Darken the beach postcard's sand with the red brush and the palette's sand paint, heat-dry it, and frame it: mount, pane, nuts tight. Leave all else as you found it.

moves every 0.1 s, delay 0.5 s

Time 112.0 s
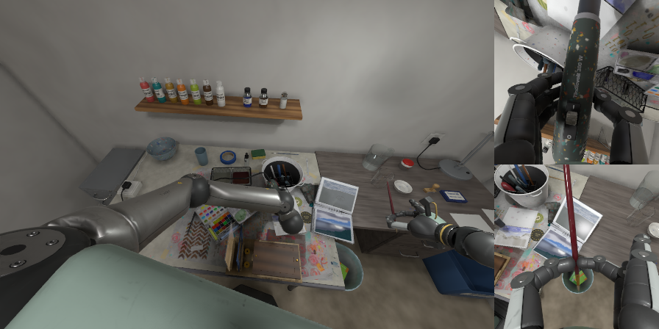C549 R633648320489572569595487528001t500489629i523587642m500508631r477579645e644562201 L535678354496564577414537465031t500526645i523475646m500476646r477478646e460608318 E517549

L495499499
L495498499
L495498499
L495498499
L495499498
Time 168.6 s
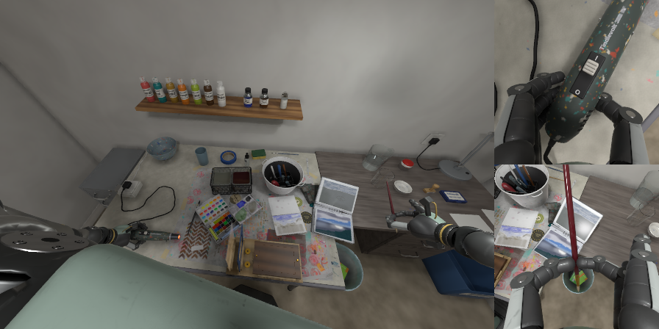C549 R634648320489572569595487528001t500489629i523587642m500508630r477579645e645562202 L373714322526590534539522411036t500528645i523473646m500474647r477473647e369575284 E517549

Lt500506500
Lt500508500i500496500m500496500r500497500
L501499499t500511500i500493500m500493500r500494500
Lt500511500
L500500499t500509500
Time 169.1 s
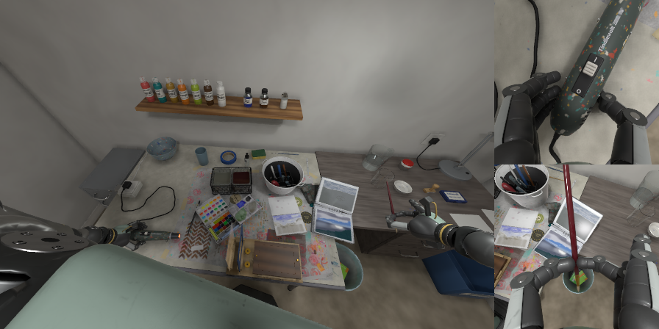C549 R634648320489572569595487528001t500489629i523587642m500508630r477579645e645562202 L372714322526590534539522411050t500535644i523468646m500468647r477467647e369575284 E517549

hold
Lt500505501
Lt500508501i500495500m500495500r500495500
Lt500509501r500494500
L500500498t500509500
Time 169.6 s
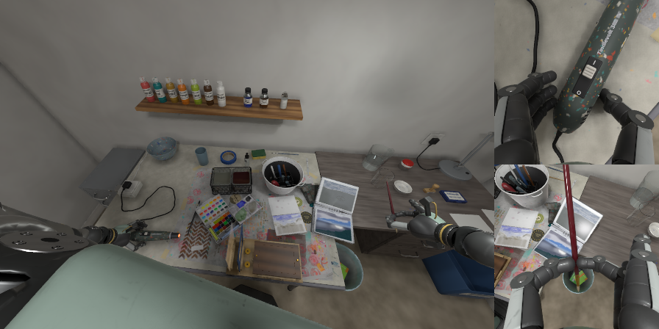C549 R634648320489572569595487528001t500489629i523587642m500508630r477579645e645562202 L373714322526591534539522411065t500544644i523461646m500461647r477462647e369575284 E517549

L500501498t500508500i500498500m500498500
L500501499500500501500t500510500i500495500m500496500r500496500
Lt500511500i500494500m500494500r500494500
hold
L500501498t500509499
Lt500509499i500497500m500497500r500497500
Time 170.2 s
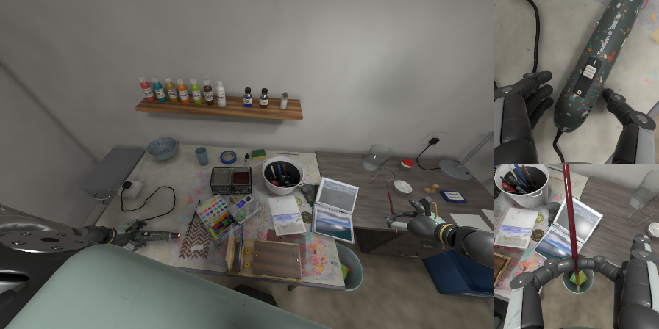C549 R634648320489572569595487528001t500489629i523587642m500508630r477579645e645562202 L373713322526591533539522411075t500549645i523456646m500456647r477456647e368574284 E517549

L499501498t500511498i500494500m500494500r500494500
hold
hold
L500501498t500505499
Lt500503500
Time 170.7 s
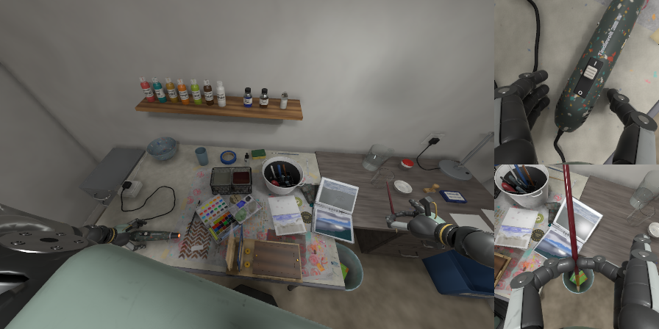C549 R634648320489572569595487528001t500489629i523587642m500508630r477579645e645562202 L373713323526591533539521410088t500556645i523450647m500450647r477450647e368574284 E517549

Lt500504500i500497500m500497500r500497500
hold
Lt500503500
L500501498
Lt500502500
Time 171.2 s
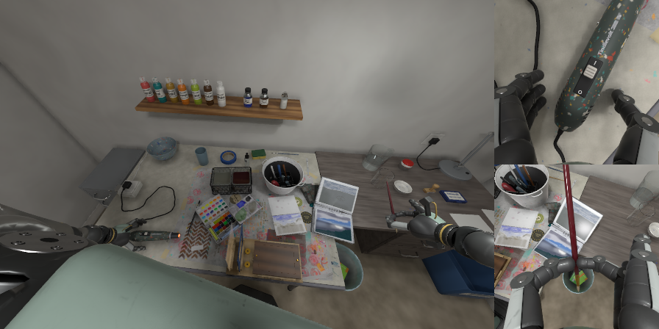C549 R634648320489572569595487528001t500489629i523587642m500508630r477579645e645562202 L372713322526591533539521410101t500562644i523444647m500444647r477443647e368574284 E517549

Lt500501500
hold
L500501499t500501500
L500497499t500499500
L500490499
L499481500t500498501
L500475499
L502474501499502499500t500495501i500502500m500502500r500502500
L504477506497506497500m500501500r500501500
L507482510495511496500t500488501i500506501m500505501r500505501
L510487514493515494500t500499500i500503500m500502500r500501500
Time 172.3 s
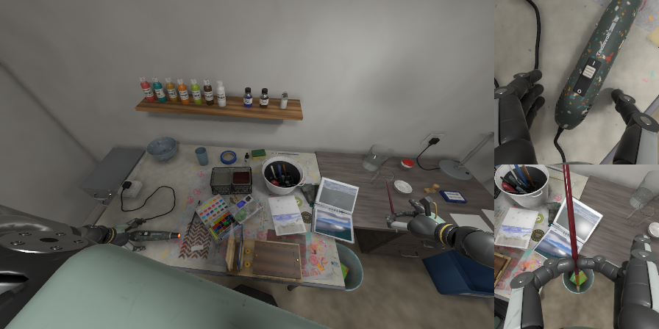C549 R634647320489572569595487528001t500489629i523587642m500508630r477579645e645562202 L373710322526591533539522410101t500562644i523443647m500443647r477442647e367569282 E517549

L510489516492517493500t500497500i500505500m500505500r500504500
L511489516492518493500t500496499m500507499r500506499
L511490514492516494500t500492499i500506500m500509499r500509499
L509492511494513495500t500491500m500504500r500509500
L506495508496508497500t500494500i500505500m500505500r500504500
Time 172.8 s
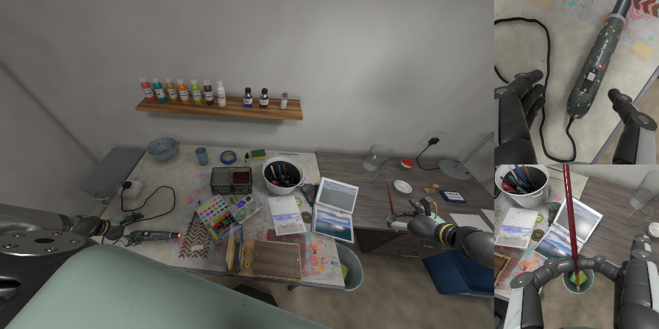C549 R634648320489572569595487528001t500489629i523587642m500508630r477579645e645562202 L375699325533591525529516406091t500554646i523446647m500445647r477445647e365562281 E517549

L503497503t500501500i500505500r500504500
L501499500499501500500t500501500r500502500
Lt500499500
Lt500499500m500501500r500501500
L501502499t500491499i500505500m500506500r500506500
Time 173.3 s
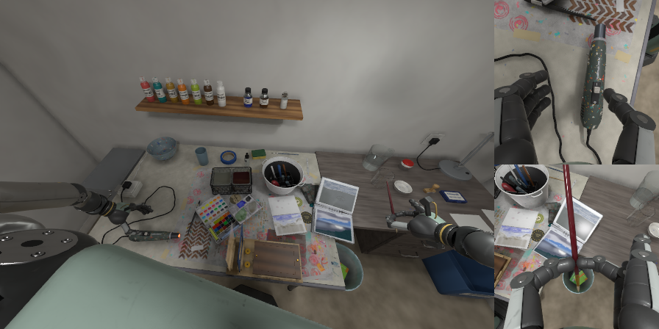C549 R634647320489572569595487528001t500489629i523587642m500508630r477579645e645562202 L380694332547588502503501400076t500547645i523453647m500454647r477454647e369567287 E517549

L502508499t500498500i500501500m500501500r500501500
L502513499500499500500t500495500i500502500m500502500r500502500
L502516499t500501500i500498500m500498500r500498500
L503515498501499500500m500498500r500498500
L502512499
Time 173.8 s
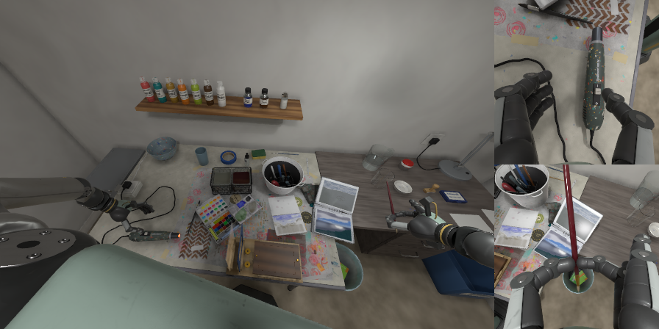C549 R634647320489572569595487528001t500489629i523587642m500508630r477579645e645562202 L381694333547588500501500400072t500547645i523457647m500457646r477457647e369568288 E517549

L499508499
L497507499t500501500
L494507499
L492507499
L491507498
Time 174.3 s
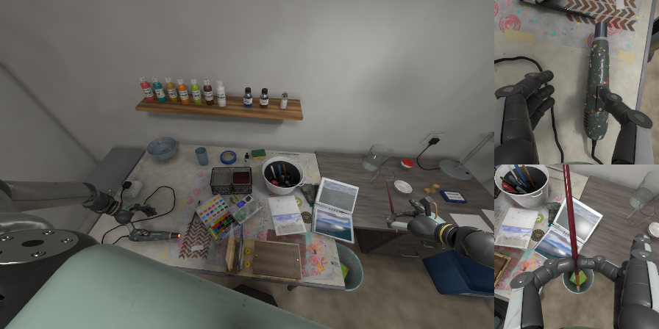C549 R634647320489572569595487528001t500489629i523587642m500508630r477579645e645562202 L382701332547588501502500400068t500544645i523458647m500458646r477458647e371573290 E517549

L491507498
L493503498t500500501
L495497498
L494489498
L496480499
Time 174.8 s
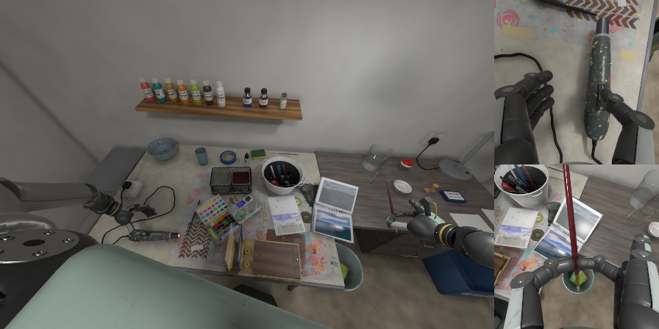C549 R634648320489572569595487528001t500489629i523587642m500508630r477579645e644562202 L380702333548588500503498400069t500545644i523457647m500458646r477458647e372575292 E517549

L497476499
L499478499
L499485499500500500500
L500493499
hold
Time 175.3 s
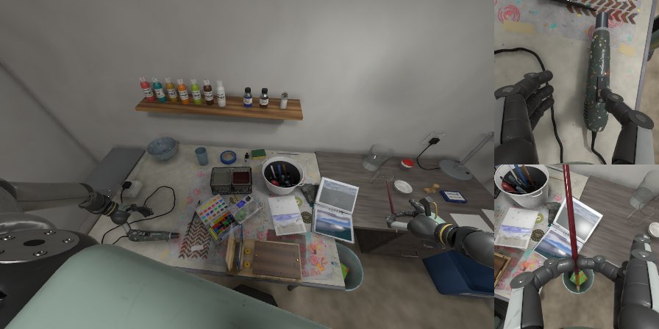C549 R634647320489572569595487528001t500489629i523587642m500508630r477579645e645562202 L377699332547588501503499400070t500545645i523457647m500458646r477458647e370571289 E517549

hold
hold
L500488499
L501476499
L505467502
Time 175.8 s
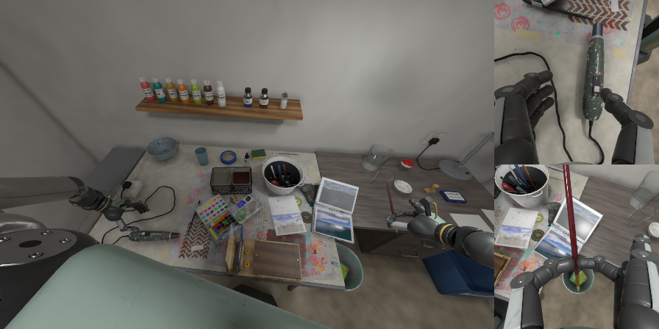C549 R634648320489572569595487528001t500489629i523587642m500508630r477579645e645562202 L377691333547588501503500400069t500545645i523457647m500458646r477458647e368566287 E517549

L513465504500499499500
L526468510500497498500
L538473515500496498500
L545477518500496498500
L546479519500496497500
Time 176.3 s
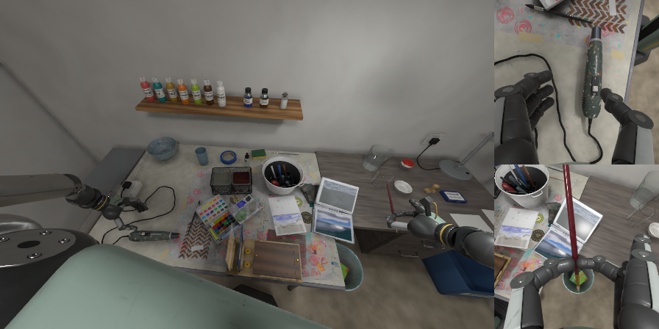C549 R634647320489572569595487528001t500489629i523587642m500508630r477579645e645562202 L377685333547588501503500400069t500545645i523457647m500458646r477458647e366560283 E517549

L547479519500496497500
L548479518500496497500
L548478519501496497500
L547478519501496497500
L548478519500496497500
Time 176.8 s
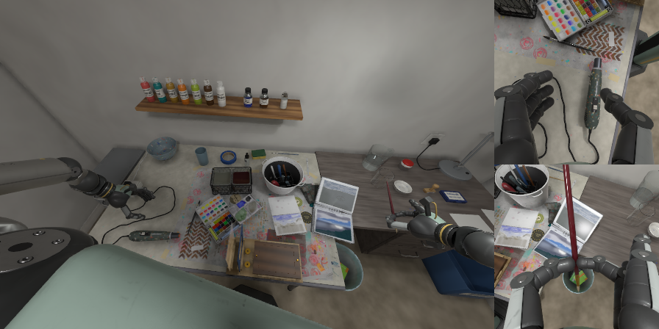C549 R634648320489572569595487528001t500489629i523587642m500508630r477579645e645562202 L395669341549587505509501400069t500545645i523457647m500458646r477458647e364554280 E517549

L548479519500496498500
L547479519501496498500
L547479519501496497500
L547478518500496497500e510506521
L546479518500496498500e513506523
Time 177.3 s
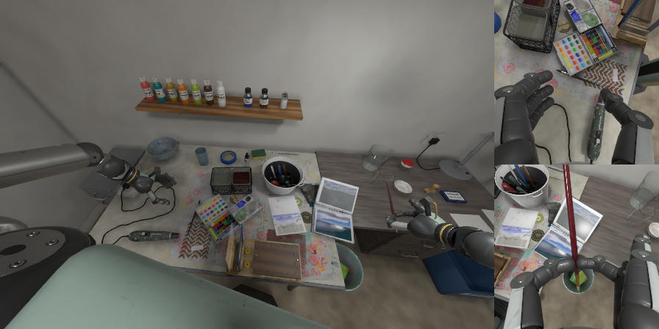C549 R634647320489572569595487528001t500489629i523587642m500508630r477579645e645562202 L421658352553584509516500401069t500545645i523457647m500458646r477458647e366556284 E517549

L538482516501496498500
L528488510
L515492505501499499500
hold
hold
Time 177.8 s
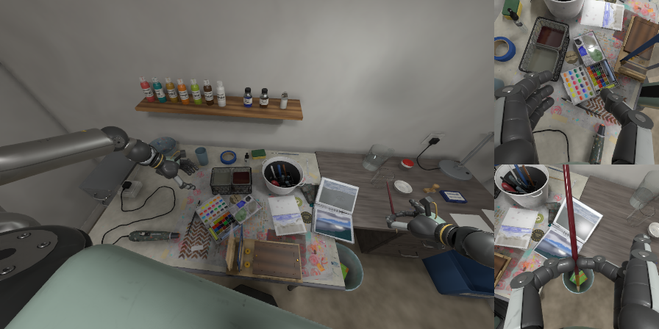C549 R634647320489572569595487528001t500489629i523587642m500508630r477579645e645562202 L446647363556582514524500403069t500545645i523457647m500458646r477458647e371560294 E517549

L499499499
hold
hold
B501502502
B502507509
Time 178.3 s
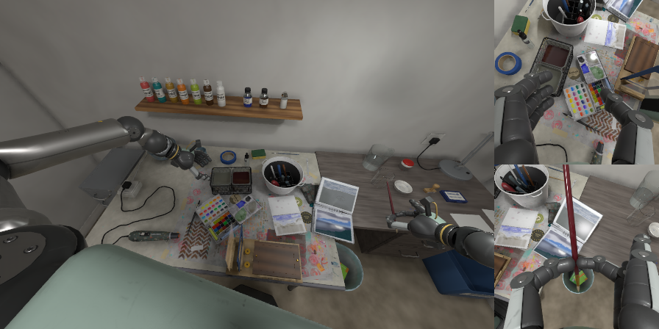C549 R634647320489572569595487528001t500489629i523587642m500508630r477579645e645562201 L456643367556581516527500404069t500545645i523457647m500458646r477458647e373562298 E517549

B505515520
B507523530
B510531540
B511538548
B513544556
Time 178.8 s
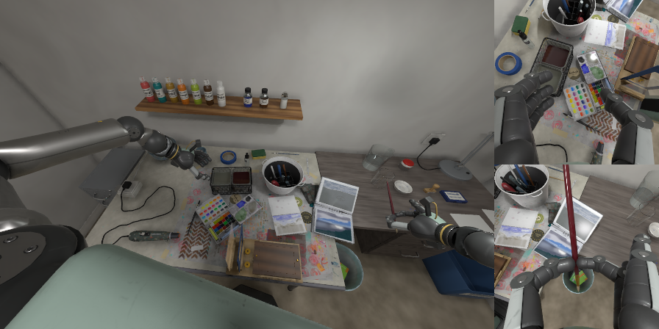C549 R634648320489572569595487528001t500489629i523587642m500508630r477579645e645562202 L456642367557581516527500404069t500545645i523457647m500458646r477458647e373562298 E517549

B514549564
B515554570
B515558575
B516560578
B516561579
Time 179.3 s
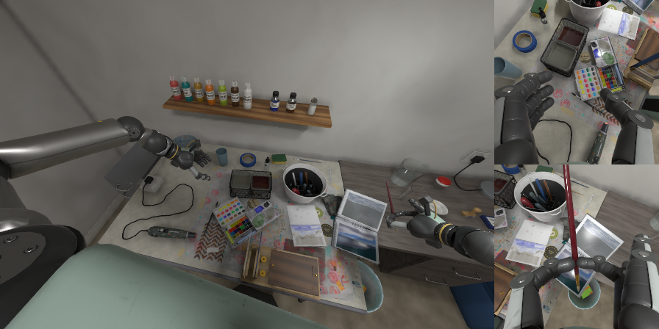C549 R633648320489572569595487528001t500489629i523587642m500508630r477579645e642562207 L456643368556581516527500404069t500545645i523457647m500458646r477458647e368562296 E517549

B516563581
B516561579
B516559576
B515557574
R500499498500501500500 B514553569
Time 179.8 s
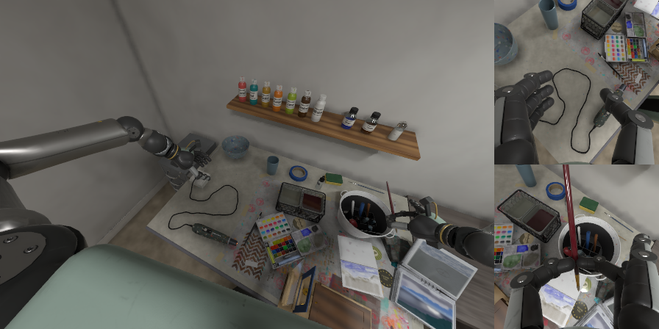C549 R633647319489572569595487528001t500489629i523587642m500508630r477579645e642561208 L456643367557581516527500404069t500545645i523457647m500458646r477458647e367561295 E517549

R500499498 B513547562
B512542555
B511535546
B509528537
B507520527
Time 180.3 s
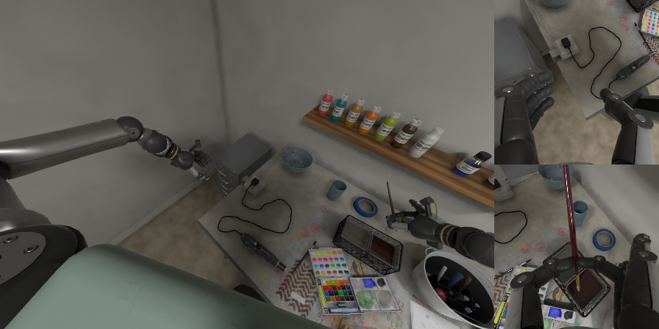C549 R634647319489572569595487528001t500489629i523587642m500508630r477579645e645561201 L456643367557581516527500404069t500545645i523457647m500458646r477458647e373561297 E517549

B504513517
hold
hold
hold
hold
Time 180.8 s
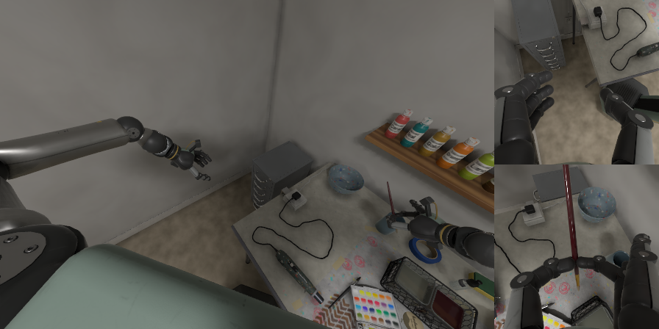C549 R634647319490572568595487527001t500489629i523587642m500508630r477579645e645561202 L457643367557581516527500404069t500545645i523457647m500458646r477458647e373561296 E517549

hold
hold
hold
hold
hold
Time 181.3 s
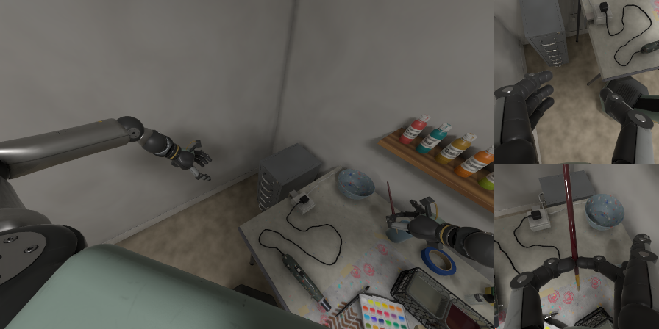C549 R634648320490572569595487527001t500489629i523587642m500508630r477579645e644562202 L456642367557581516527500404069t500545645i523457647m500458646r477458647e373562298 E517549

hold
L500500499
R499504499e500507501 L499504499e501505501
R499511499e500515501 L499512499e501513501
R499520499e500522501 L500519499e501520502
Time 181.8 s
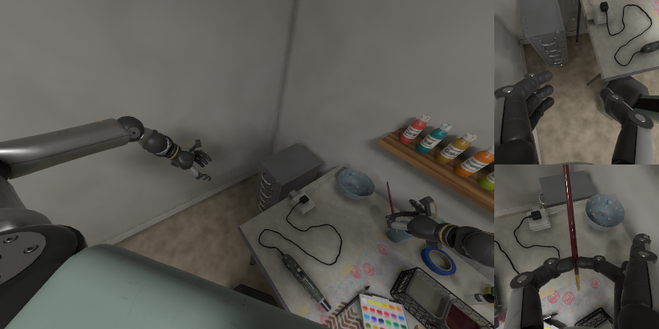C549 R634647320490572569595487527001t500489629i523587642m500508630r477579645e645562201 L457643367557581516527500404069t500545645i523457647m500458646r477458647e373562298 E517549

R500525499e500526502 L500524499e501524502
R500525499e500526502 L500526499e501525502
R500524499e500526501 L500525499e501524502
R500522499e500525501 L499522499e501523501
R499519498e500522500 L499518499e501522501
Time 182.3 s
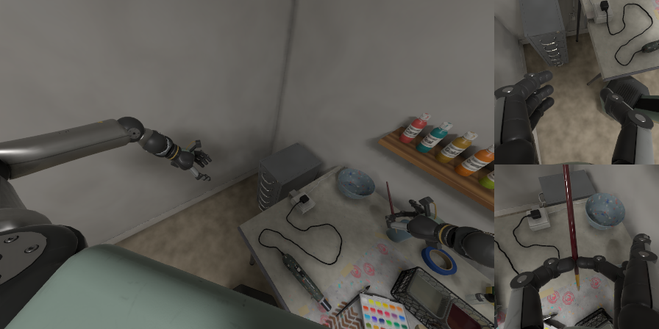C549 R634648320490572569595487527001t500489629i523587642m500508630r477579645e645563202 L457643367557581516527500404069t500545645i523457647m500458646r477458647e373563298 E517549

R499514499e500519500 L499514499e500519500
R500506499e500511500 L500506499e500512501
hold
hold
hold
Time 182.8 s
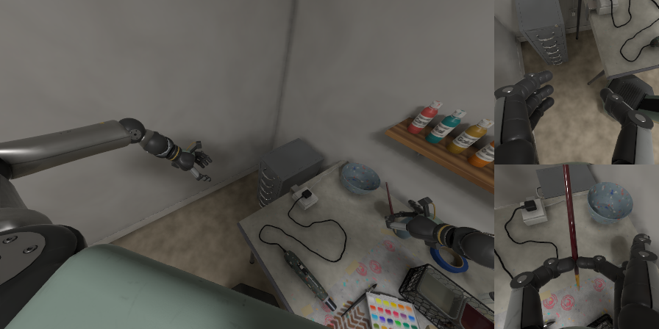C549 R634649320490572569595487527001t500489629i523587642m500508630r477579645e645563202 L457644367557581516527500404069t500545645i523457647m500458646r477458647e373562298 E517549

hold
E499500
E485498
E459496
E425493
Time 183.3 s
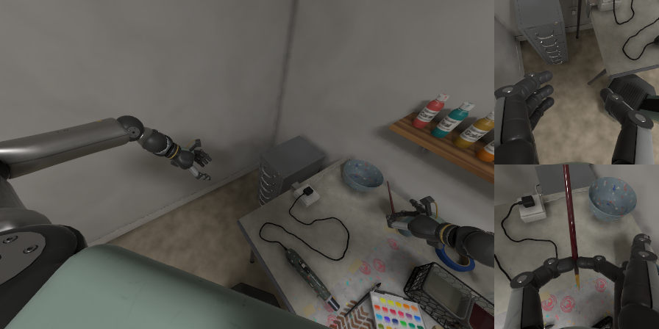C549 R634647320490572569595487527001t500489629i523587642m500508630r477579645e645561202 L457642367557581516527500404069t500545645i523457647m500458646r477458647e373561298 E517549

E394490
E371488
E360487
E363487
E379488
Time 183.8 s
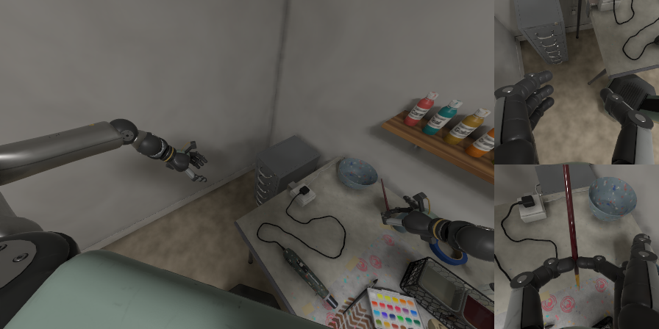C548 R625647332484572567592487536001t500489629i523587642m500508630r477579645e647562215 L444642362555581521536500407069t500545645i523457647m500458646r477458647e367562285 E512548

R500499499 E406491
E442494
hold
hold
hold
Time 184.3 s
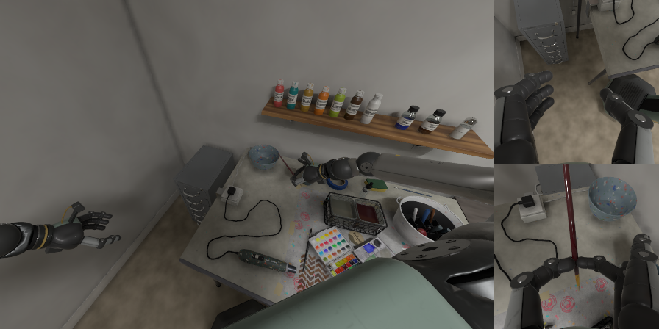C545 R544649384447572545554487583001t500489629i523587642m500508630r477579645e629563302 L379644303532581549584500445069t500545645i523457647m500458646r477458647e361563196 E476545

hold
hold
hold
R503503500503494497500
R505508501507487493500
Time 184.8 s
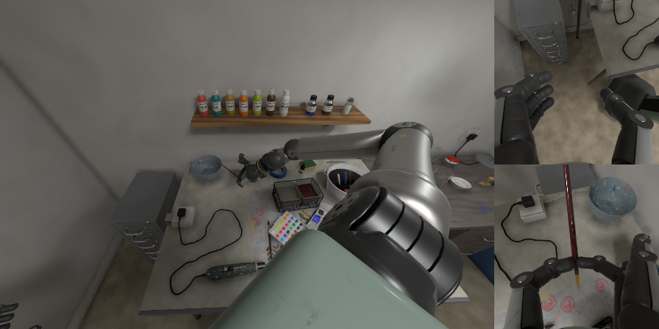C543 R491649388435572525524487596001t500489629i523587642m500508630r477579645e599564339 L362644258514581557597500476069t500545645i523457647m500458646r477458647e381563151 E457543

R506512503510481490500
R507514503512477488500
R507515503513476487500
R508515503513475487500
R508515503512474487500
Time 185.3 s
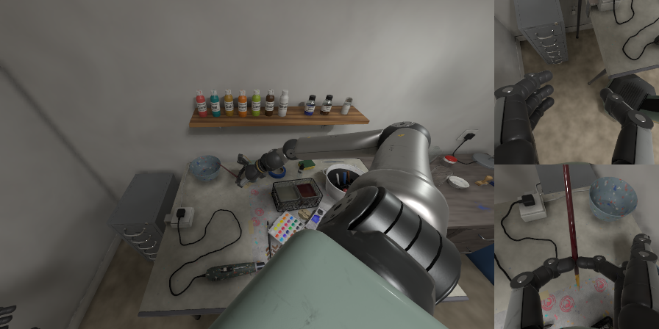C543 R491650389436573524517483597001t500489629i523587642m500508630r477579645e598565340 L362644258514581557597500476069t500545645i523457647m500458646r477458647e381563151 E457543

R507515504511474488500
R507515504511474488500
R507515503510473489500
R508515503509472489500
R508516503509472490500
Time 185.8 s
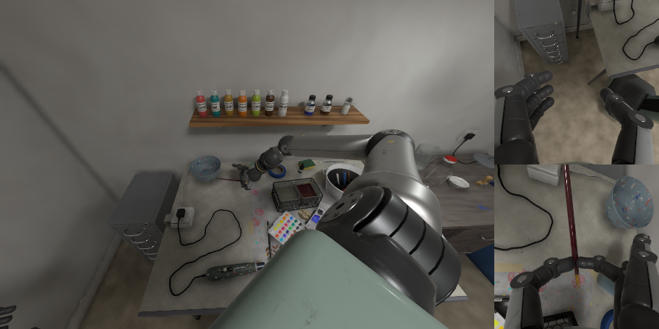C543 R495658390444581516474465590001t500489629i523587642m500508630r477579645e595571342 L362644258514581557597500476069t500545645i523457647m500458646r477458647e381563151 E457543

R507516503508472490500
R507515504508472490500
R507515504507471491500
R508516503506471491500
R507515503505471492500
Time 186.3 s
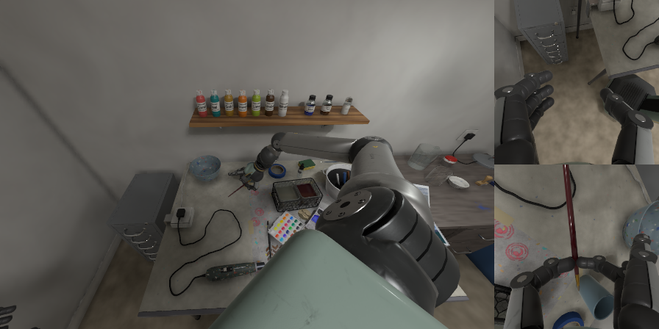C543 R499667392457590507428461557001t500489629i523587642m500508630r477579645e587578345 L362644258514581557597500476069t500545645i523457647m500458646r477458647e381563151 E457543

R507515503504470493500e476503509
R507516503503470493500
R507515504503471493500
R506517503502474494500
R505519502501479495500
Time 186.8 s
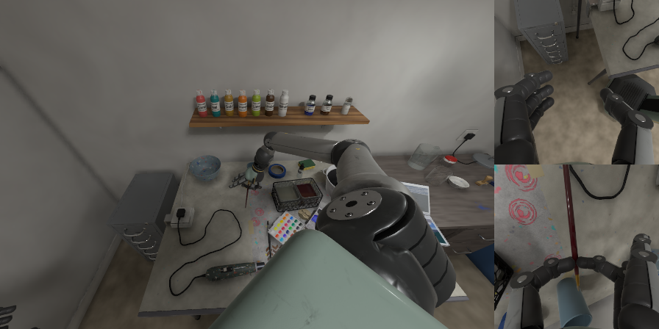C543 R503677394472596499404472500001t500489629i523587642m500508630r477579645e575584349 L362644258514581557597500476069t500545645i523457647m500458646r477458647e381563151 E457543

R504522500501486497500
R502524500501493498500
R502524499
R501520499
R501516499501500500500
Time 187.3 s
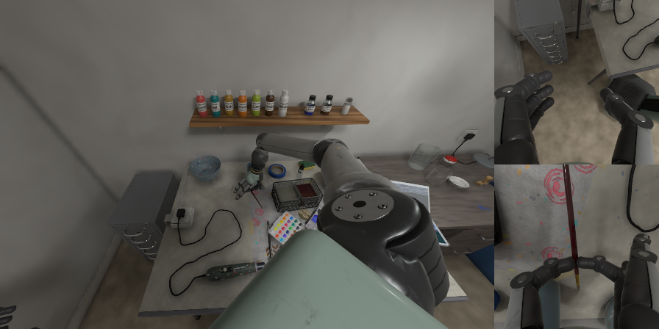C543 R506685396484599493413483454001t500489629i523587642m500508630r477579645e564585352 L362644258514581557597500476069t500545645i523457647m500458646r477458647e381563151 E457543

R500510499
R501506500
R501504499t500505498m500490493
Rt500502499i500501500m500496498
R500500499t500499500m500501500
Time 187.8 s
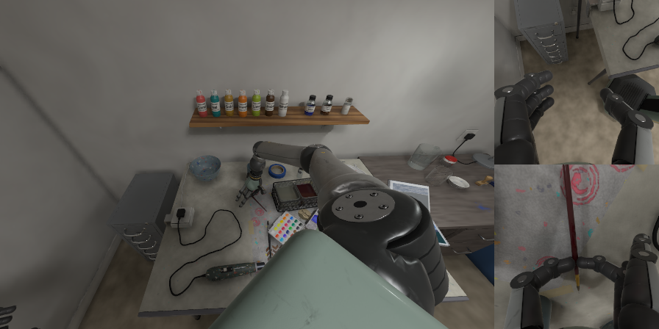C543 R507698397489599491420486442001t500489629i523587642m500508630r477579645e556591352 L362644258514581557597500476069t500545645i523457647m500458646r477458647e381563151 E457543

hold
Rt500499500i500500501m500501500
Rt500498500i500498501m500501500
Rt500496500i500501500m500504500r500501499
Rt500492501i500506496m500508500r500508495
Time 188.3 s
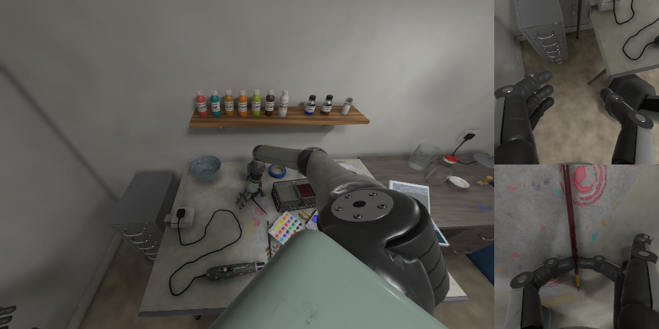C543 R507702397489599492420486442001t500489629i523587642m500508631r477579645e554592352 L362644258514581557597500476069t500545645i523457647m500458646r477458647e381563151 E457543

Rt500490501i500513491m500510500r500512493
Rt500490502i500510493r500519488
Rt500491501i500511491r500516489
Rt500492501
Ri500507494r500505496
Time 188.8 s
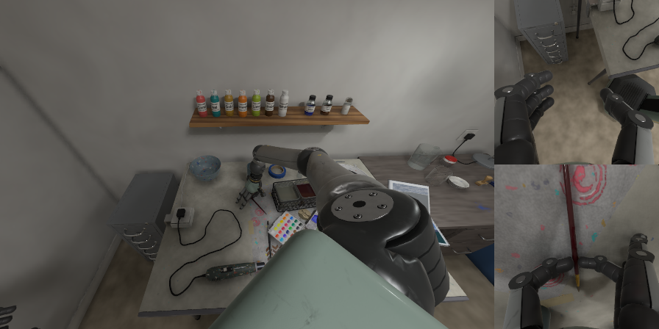C543 R507702397489599492420486442006t500486629i523584643m500510631r477579645e554592352 L362644258514581557597500476069t500545645i523457647m500458646r477458647e381563151 E457543

Rt500496501i500506495
Ri500506495
Ri500504496
Ri500503497
Rt500499502
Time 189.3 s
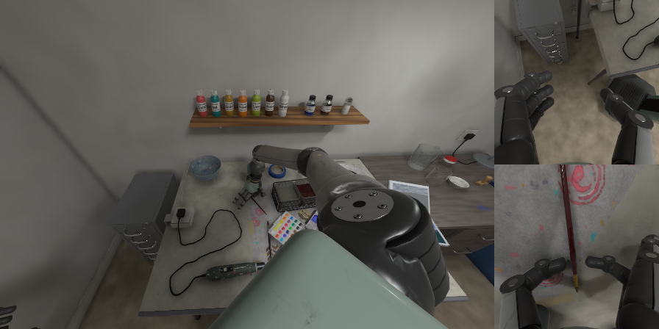C543 R507701397489599492420486442025t500477628i523596635m500520631r477600632e554592352 L362644258514581557597500476069t500545645i523457647m500458646r477458647e381563151 E457543

Rt500500502
hold
Rt500500502
R501500499t500500502r500500499
R501498499
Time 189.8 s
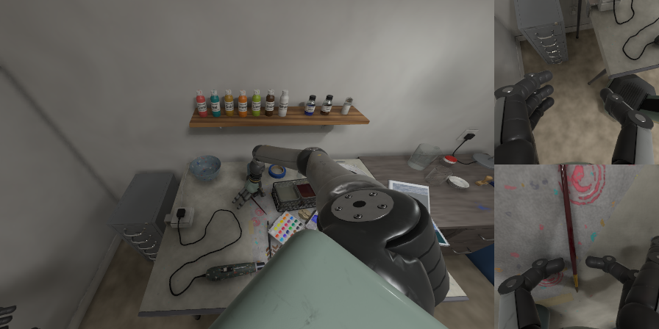C543 R507701397489599492420487442027t500475628i523602630m500520631r477602630e554592352 L362644258514581557597500476069t500545645i523457647m500458646r477458647e381563151 E457543

R501494499t500501501r500501499
R501489499500500500500
R501483499501500498500t500502499r500503498 L501499499
R501477499503500495500t500502499r500503497
R499473499505500493500r500502498
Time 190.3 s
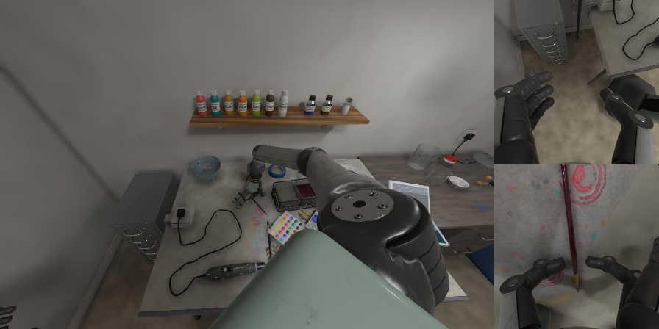C543 R507701397489599492420487442026t500476629i523603629m500520631r477601631e554592352 L362644258514581557597500476069t500545645i523457647m500458646r477458647e381563151 E457543

R500476499505500494500
R500482498504500495500
R501490499
hold
hold
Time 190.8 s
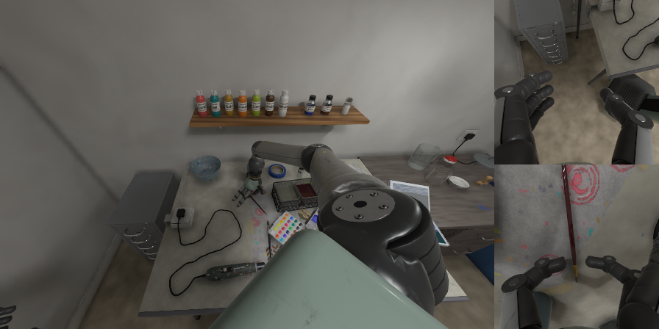C543 R507693397494600495419493441025t500477630i523603629m500520631r477602630e558588353 L362644258514581557597500476069t500545645i523457647m500458646r477458647e381563151 E457543

hold
hold
hold
R496497493501491501500
R490495488501482501500
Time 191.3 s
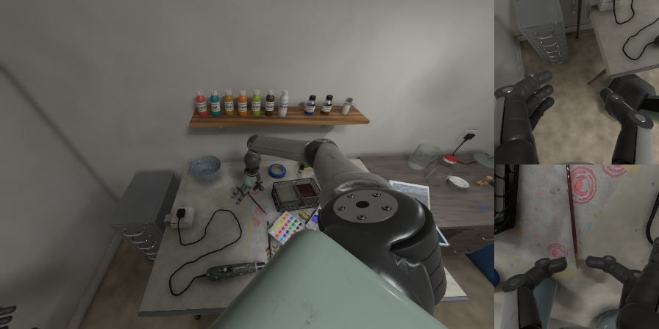C543 R507687397500600500419500441024t500478629i523603629m500520631r477603629e559586354 L362644258514581557597500476069t500545645i523457647m500458646r477458647e381563151 E457543

R486493483502475502500
R482491480503469502500
R482491479503466502500
R481491479502466503500
R482492479502467503500
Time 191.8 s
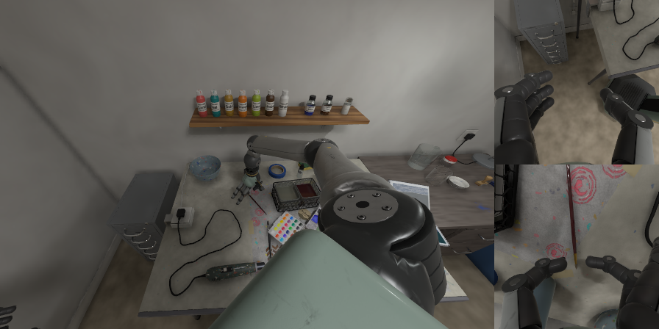C543 R506686395499600501425500434024t500478629i523603629m500520631r477603629e560585353 L362644258514581557597500476069t500545645i523457647m500458646r477458647e381563151 E457543

R481491479503467502500e499494502
R482491480504468502500e497494503
R481491480504467502500
R482491479504466502500
R481491479505467502500
